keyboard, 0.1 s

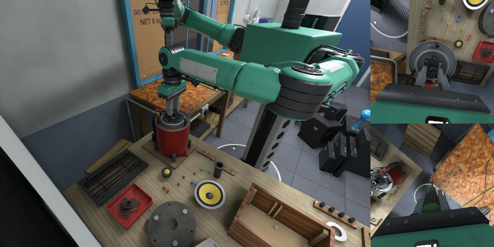R -78 201 876, 0 100 0, -22 0 97, 29. L -37 372 570, 0 100 0, -59 0 -81, 29. Base. Camera 602, 2 61 79, 100 -4 0

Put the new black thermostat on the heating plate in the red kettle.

R> x29 L> f3 x29
